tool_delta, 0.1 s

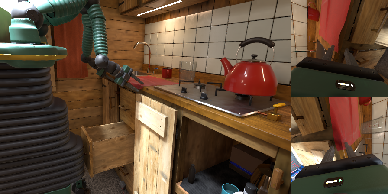R -32 198 1021, 71 55 43, 48 -83 28, 42. L -212 198 1325, 72 55 43, -47 83 -28, 42. Base. Camera 1117, 1 25 97, 100 -4 0

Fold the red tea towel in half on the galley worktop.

R500506510497500500487 L500494510503500500487 B500500500
